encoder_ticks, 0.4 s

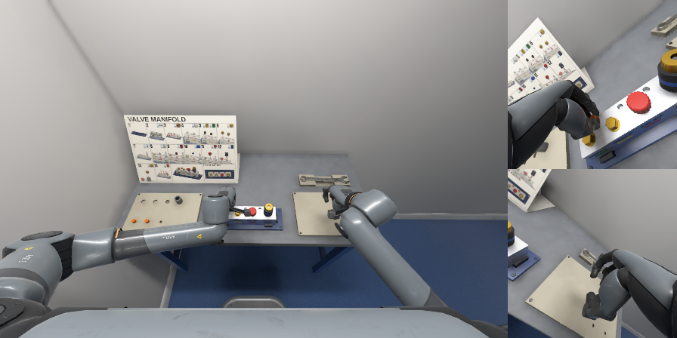R joints -19 39 -18 129 10 -63 34, 433 -270 147, -1 0 -100, 100 1 -1, 16, tips 17 24 107, 26 69 109, 6 44 75, -13 40 66. L joints 29 47 -77 110 -1 -65 89, 473 90 76, 0 0 -100, -100 0 0, 4, tips 17 -37 123, 24 -58 124, 6 -57 124, -14 -43 56. Torso joints 867. Base. Head 0 52. Camera 126 0 752, 62 0 -78, 0 -100 0
1829,2494,1843,3513,2159,1331,2434,16,17,24,107,26,69,109,6,44,75,-13,40,66,2373,2583,1173,3297,2042,1306,3064,4,17,-37,123,24,-58,124,6,-57,124,-14,-43,56,867,0,0,2048,2048,2635

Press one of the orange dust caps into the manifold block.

1832,2494,1842,3511,2161,1331,2433,16,17,24,108,26,69,109,6,44,74,-13,40,66,2369,2574,1171,3278,2035,1317,3067,0,20,-58,114,23,-44,118,6,-44,118,-13,-42,57,867,0,0,2048,2049,2634
